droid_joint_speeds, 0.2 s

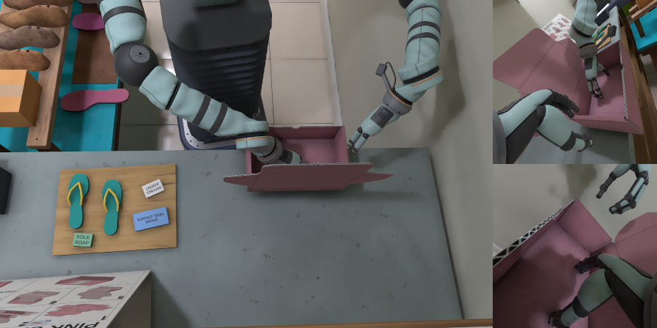R joints 89 17 -94 61 106 -35 1, 553 106 13, 5 0 -100, 40 92 2, 81, tips 14 -7 102, 18 89 104, 3 90 105. L joints 47 65 -29 92 113 -75 -8, 546 277 130, 7 -5 -100, -58 81 -8, 44, tips 13 -11 105, 18 -67 105, 3 -67 105. Torso joints 263. Base. Camera 857 -96 981, -33 10 -94, 18 98 4

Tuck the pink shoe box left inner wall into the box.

[0.00, 0.00, 0.00, 0.00, 0.00, 0.00, 0.00, 0.00, 0.000, 0.000, 0.000, 0.000, 0.000, 0.000, 0.000, 0.000, 0.000, -0.18, 0.24, 0.05, 0.29, -0.56, 0.56, 1.05, 0.45, 0.000, 0.000, 0.000, 0.000, 0.000, 0.000, 0.005, -0.004, 0.005, 0.000, 0.000, 0.000, 0.00]
